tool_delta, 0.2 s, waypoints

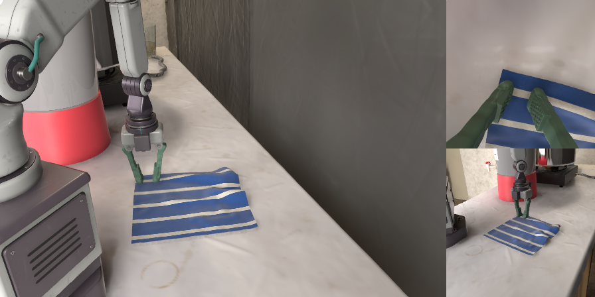R -178 486 798, 0 100 0, 99 0 13, 20. Camera 502, -1 47 89, 100 1 0

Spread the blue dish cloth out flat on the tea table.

R525458501500500495501
